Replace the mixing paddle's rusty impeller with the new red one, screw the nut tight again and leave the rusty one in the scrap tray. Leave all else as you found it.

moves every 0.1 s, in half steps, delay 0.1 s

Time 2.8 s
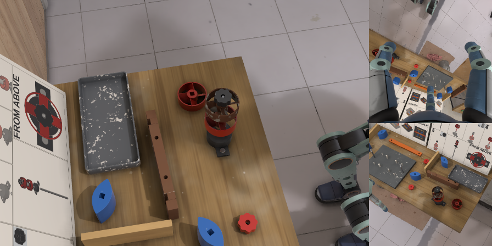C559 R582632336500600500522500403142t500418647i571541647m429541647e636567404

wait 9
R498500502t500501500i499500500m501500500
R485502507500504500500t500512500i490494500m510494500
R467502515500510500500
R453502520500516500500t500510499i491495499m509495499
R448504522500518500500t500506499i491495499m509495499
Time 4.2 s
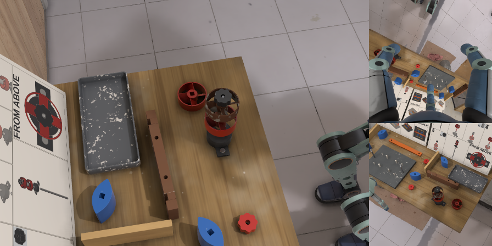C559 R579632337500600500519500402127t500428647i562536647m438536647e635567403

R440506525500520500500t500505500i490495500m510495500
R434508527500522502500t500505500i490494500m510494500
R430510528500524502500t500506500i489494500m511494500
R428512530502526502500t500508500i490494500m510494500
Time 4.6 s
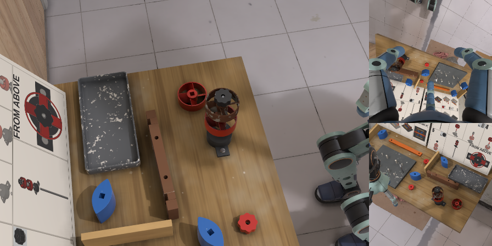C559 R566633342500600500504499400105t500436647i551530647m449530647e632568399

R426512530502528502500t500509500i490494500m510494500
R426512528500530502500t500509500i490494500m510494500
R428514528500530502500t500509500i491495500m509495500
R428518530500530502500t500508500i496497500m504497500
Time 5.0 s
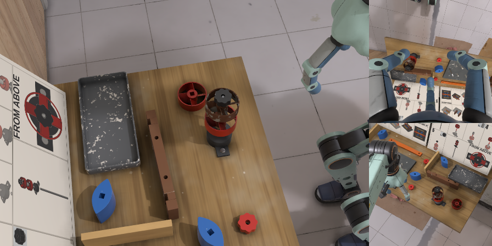C559 R550636349500600500483500401079t500446646i539522647m461522647e624570394

R430520528500532500500t500511500i497498500m503498500
R434522525500532500500t500504500i494497499m506497499
R440524523500532502500t500516497i477487492m523487492
R445526520502532502500t500503499i496498499m504498499
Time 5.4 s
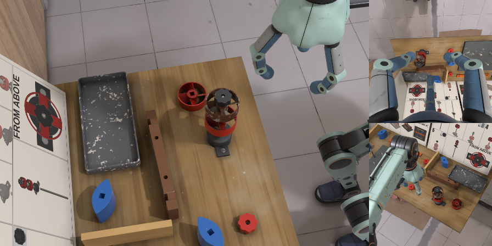C559 R535640355501600500460500408062t500457647i533519646m467519646e614574391

R451526518502532502500t500502501i507504502m493504502
R455528518500532502500
R461528515500530502500
R467528515500530500500
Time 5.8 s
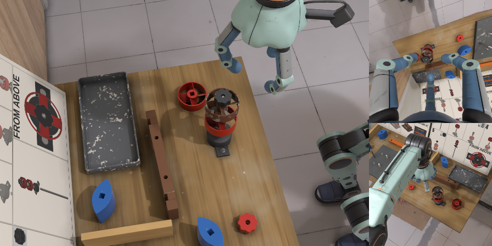C559 R524646359500600500439500420056t500462647i530518646m470518646e605578389

R471530510500528500500
R475532508500526502500
R480530506500524502500
R486526505500522500500
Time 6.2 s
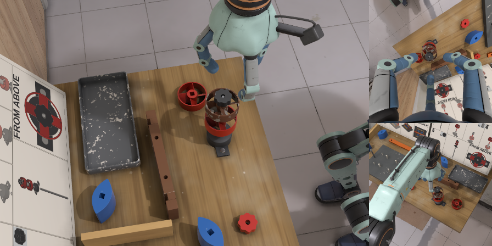C559 R517653361500600500424500435059t500462647i533519647m467519647e599581388

R488526505500520500500
R490524505500518500500
R492518503500516502500
R496514502500512502500
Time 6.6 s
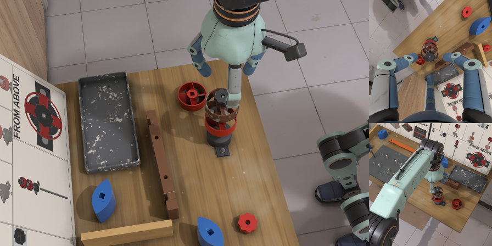C559 R514658362501600500415500448059t500462647i533519647m467519647e596583388

R498508502500506500500
hold
R500500500
hold
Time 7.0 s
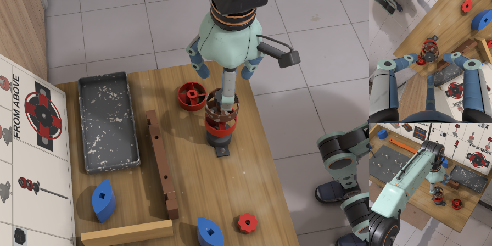C559 R514660363500600500412500453059t500462647i533519647m467519647e596584388

Rt500506500i496497500m504497500
R500506500
R500512502t500506500i495497500m505497500
R498516502t500504500i495498500m505498500
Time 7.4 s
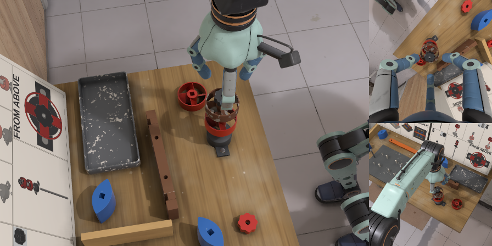C559 R514660363500600500412500453052t500467647i530517647m470517647e596584388

R498520500t500505499i495497499m505497499
R500526500500502500500t500513495i485491494m516491494
R500528502t500499500i499499500m501499500
R500528502t500496502
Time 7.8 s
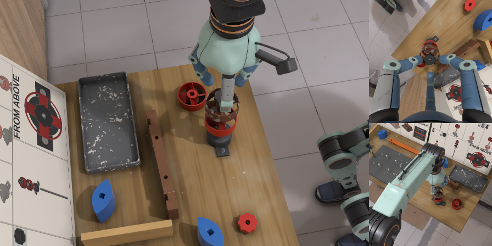C559 R514665363500600500412500453034t500475645i522513645m478513645e595584388

R500526502i506504503m493504503
R500524502m497502501
R500518500
R500510500
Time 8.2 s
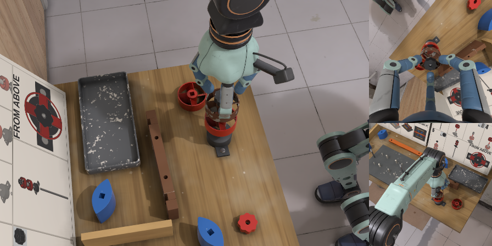C559 R514671363500600500411500454041t500471647i524514647m475514647e594585388

hold
hold
hold
Rt500506500i495497500m504498500
hold
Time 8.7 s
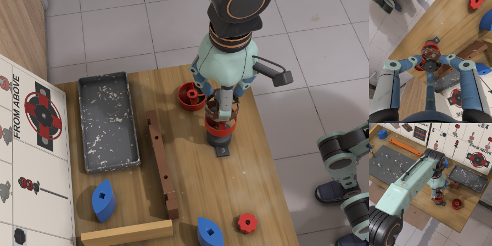C559 R514672363500600500411500454041t500471647i525514647m475514647e594585387

Rt500507500i495497500m504497500
Rt500506500i495497500m504497500
Rt500506500i495497500m504497500
Rt500502499i495497500m501500500
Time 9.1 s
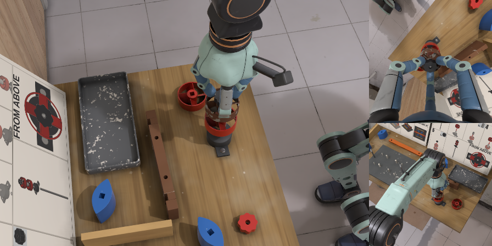C559 R514672363500600500411500454027t500480647i518511647m480511647e594585387

Rt500509496i491495496m509495496
Rt500524487i473484481m528484482
Rt500530481i466480472m535480473
Rt500529482m534480474
Ri468480474m532479476
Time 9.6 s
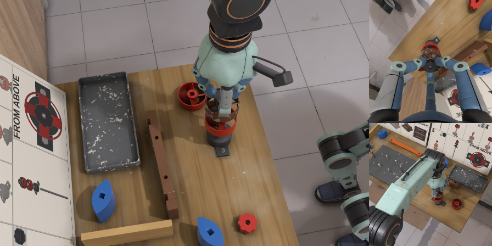C559 R514672364500600500411500454021t500482646i515510646m483511646e594585387

Rt500528483
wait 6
R498496500500496500500
R498496500500492500500m531478476
R498498500500490500500t500530481i466479471m533477473
R498498500500490500500t500533478i463477466m536476468
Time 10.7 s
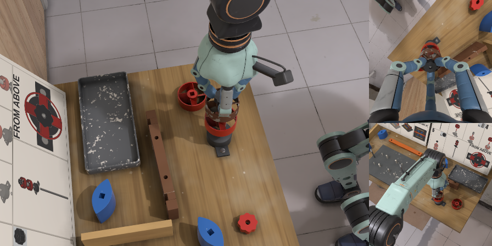C559 R514672363500600500413500451021t500482646i515510646m482511646e593585387

R498498500500492500500t500536474i461475461m540475463
R498498500500492502500t500538472i460474458m541475460
R498496500500490502500
R498496500500490500500t500537473i461473459
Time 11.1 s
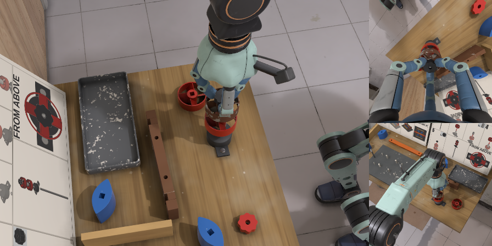C559 R514672363500600500416500445021t500482646i514510646m482510646e593585387

R498496500500488500500
R498496500500486500500
R498496502500484502500
R498496502500482502500i463472459m543476460
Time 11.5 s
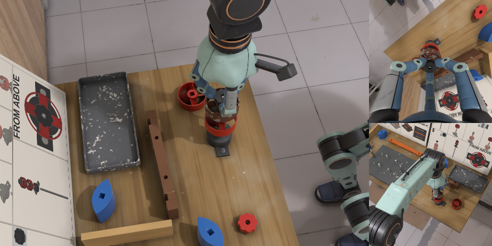C559 R514672363501600500421501438021t500482646i513511646m481509646e593586387

R498496502500476500500
R498496502498472500500
R498496500498464500500
R498496500500456500500
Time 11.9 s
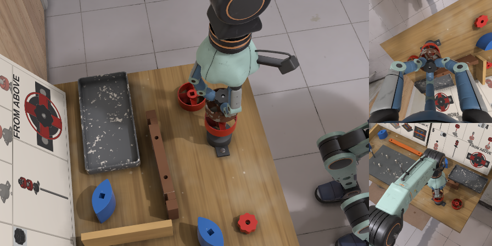C559 R514672363500600500433500426021t500482646i513510646m482509646e593585387

R498496500500444502500
R498496500500432502500
R498496500500420500500i463471459m542476460
R498496500500412500500
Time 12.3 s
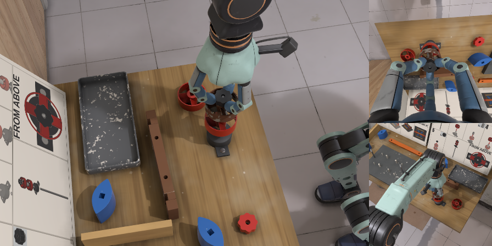C559 R514672364500600500467500405021t500482646i513510646m482509646e594585387

R498496500498408500500
R498496500498406500500
R498496498500404500500
R498496498500406502500
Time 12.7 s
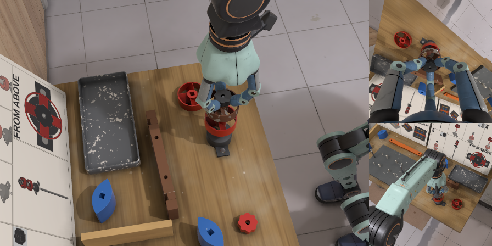C559 R514672364500600500533500406021t500482646i514510646m482510646e593585388

R498496498500406500500
R498496498500408500500
R500496496498414500500
R500496496498426500500
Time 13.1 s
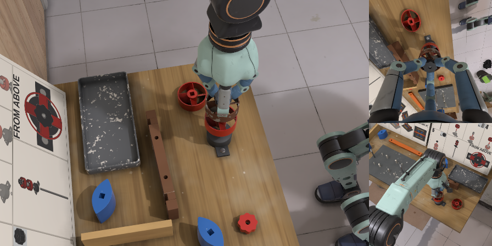C559 R514672364500600501586500449021t500482646i514509646m483510645e593585387

R500496496500442500500t499538472m541476461
R500496496500458500500
R500496496500476500500
hold
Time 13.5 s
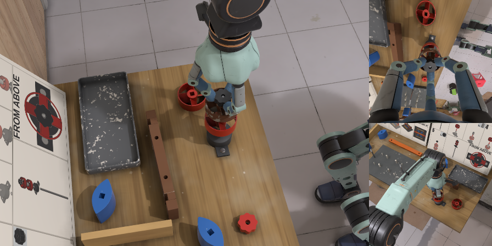C559 R513672364500600500600500491021t500482646i515509646m483510645e594585387

hold
Rt500536475i460477462m539476464
Rt500532480i465480470m534479472
R502496498t500527485i470483478m528482480
R502498500t500521490i477486485m522486486
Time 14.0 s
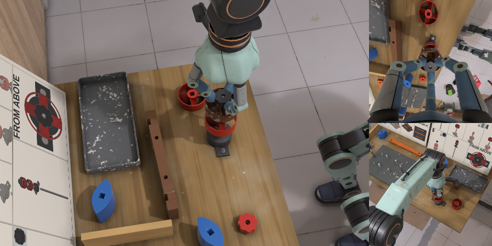C559 R513672364500600501600500494021t500482646i515510646m484511646e594585387

Rt500516493i483489490m516489491
Rt500514494i485491492m514491493
Rt500509496i491495495m508494496
hold
Rt500510496i490494495
Rm509494495
R500498500
hold
Rt500508497i493495497m507495497
Rt500507497i494496497m505496497
hold
hold
Ri494496497m505496498
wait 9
R500500500t500503499i497498499m503498499
Rt500501500i499500500m501500500
Rt500498500i502501500m498501500
Rt500496500i504502500m496502500
hold
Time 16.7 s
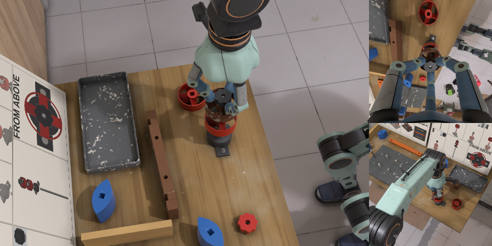C559 R513672364500600500600500494026t500479647i518511647m481512647e594585387

Rt500497500m499500500
Rm501499500
hold
Rt500500499
Rm500499500
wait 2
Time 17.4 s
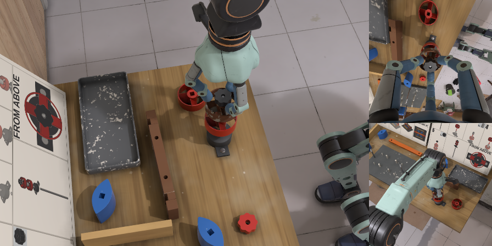C559 R513672364500600500600500494032t500475646i521513647m479512647e593585388

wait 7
R500502500
hold
hold
hold
hold
R502500500
hold
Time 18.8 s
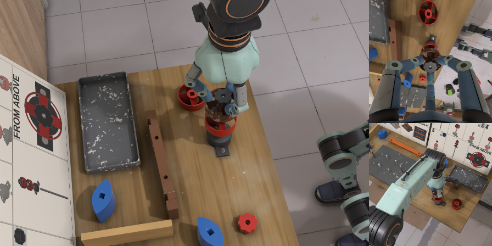C559 R513672364500600500600500494032t500475646i521513647m479512647e593585387

R500498500
hold
hold
hold
R500500500500514500500
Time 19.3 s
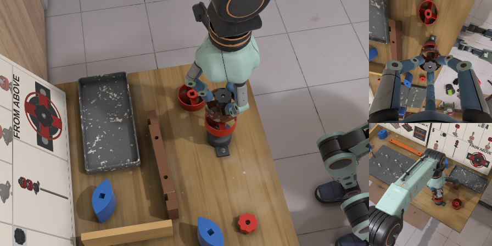C559 R513672364500600500600500494032t500475646i521513647m479512647e594585388

R500500500500538500500
R500500500500556500500
R500500500500562500500
R500500500500562500500
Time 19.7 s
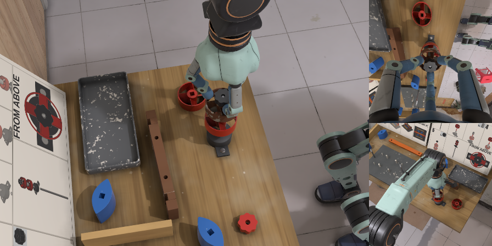C559 R513672364500600500595500470032t500475646i521513647m479512647e594585388

R500500500500560500500
R500500500500560500500
R498500500500562500500
R498500500500562500500
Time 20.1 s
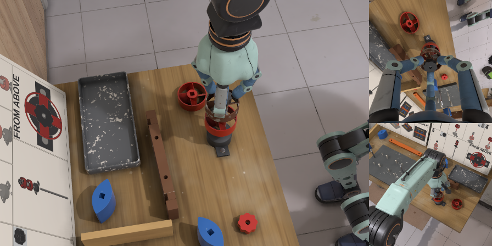C559 R513672364500600500572500430032t500475646i521513647m479512647e594585388

R500500500500562500500
R500500500500560500500
R500500500500560500500
R500500500500562500500
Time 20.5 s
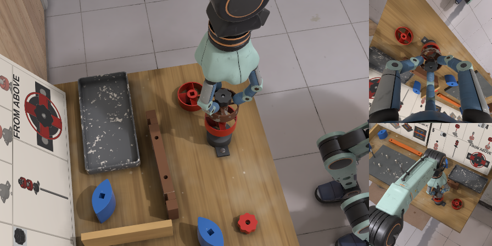C559 R513672364500600500533500406032t500475646i521513647m479512647e593585388

R500500500500562500500
R500500500500562500500
R500500500500560500500
R500500500500560500500
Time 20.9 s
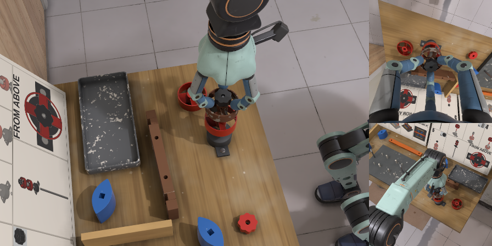C559 R513672364500600500487500401032t500475646i521513647m479512647e593585388

R502500500500562500500
R500500500500562500500
R500500500500562500500
R500500500498562500500
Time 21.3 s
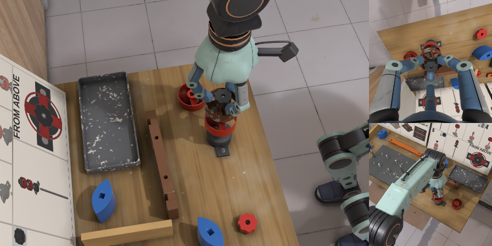C559 R513672364500600500444500417032t500475646i521513647m479512647e593585388

R500500500498560500500
R500500500500562500500
R500500500500562500500
R500500500500560500500
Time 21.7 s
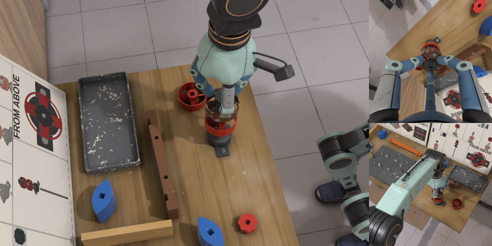C559 R513672364500600500413500451032t500475646i521513647m479512647e594585388

R498500500500562500500
R498500500500562500500
R500500500500548500500
R502500500500522500500
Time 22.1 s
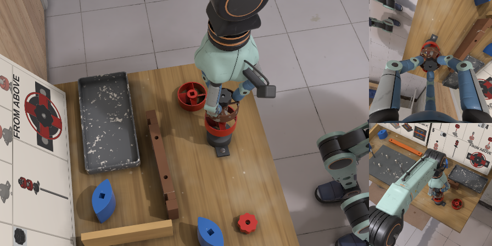C559 R513672364500600500400500496032t500475646i521513647m479512647e593585388

hold
hold
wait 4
Rt500505500i495497499m504498500
hold
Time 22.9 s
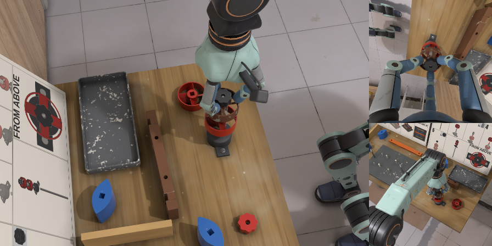C559 R513672364500600500400500505032t500475646i521513647m479512647e594585388

Rt500505500i495497500m504498500
Rt500499500i500499500m504497500
Rt500502499i496497498m504498498
R500500500t500506497i492495496m507496496
Rt500505498i493496497m506497497
hold
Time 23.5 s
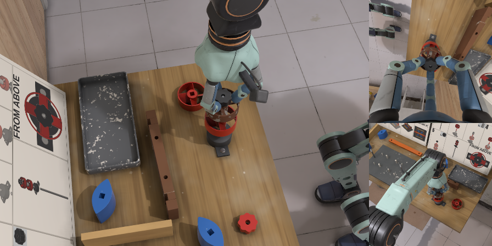C559 R513672364500600500400500505024t500480646i518511647m483510646e594585388

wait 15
R500500500500494500500
R500500500500482500500
R500498500500472500500
R500498500500468500500
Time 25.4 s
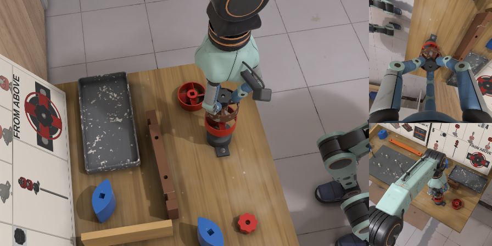C559 R513672364500600500400500496024t500480646i517511647m483510646e594585388

R500500500500470500500
R500500500500470500500
R500498500500470500500
R500498500500468500500
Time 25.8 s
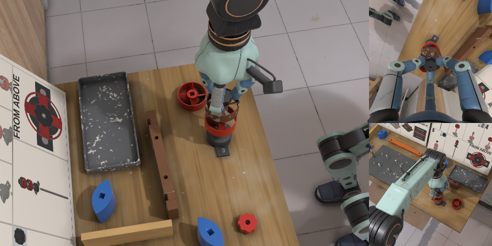C559 R513672364500600500404500473024t500480646i517511647m482510646e593585388

R502500500500468500500
R502500500500470500500
R500498500500470500500i495495497
R500500500500468500500
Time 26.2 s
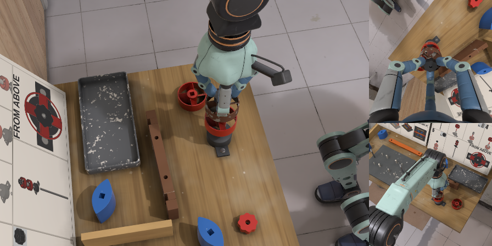C559 R513672364500600500412500452024t500480646i517511647m482510647e594585388

R502500500500470500500
R502498500500470500500
R500498500500470500500
R500500500500468500500t500505498i494493497m508497497
